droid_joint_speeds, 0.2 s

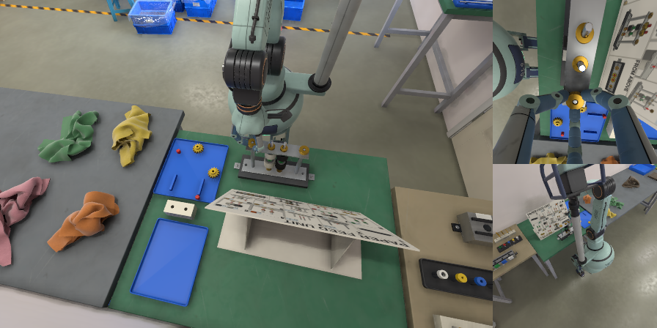R joints 1 -16 135 3 49 20, 258 6 930, 0 4 -100, 92 -39 -2, 21, tips 0 -19 145, 17 9 145, -15 9 145. Torso joints 155. Base. Camera 626 71 1484, -47 -11 -88, -18 98 -3

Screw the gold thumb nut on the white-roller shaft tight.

[0.02, 0.00, 0.01, 0.02, 0.00, 0.90, 0.98, 0.000, -0.010, 0.007, 0.013, 0.008, 0.012, -0.012, 0.010, 0.012, 0.000, 0.000, 0.000, 0.00]
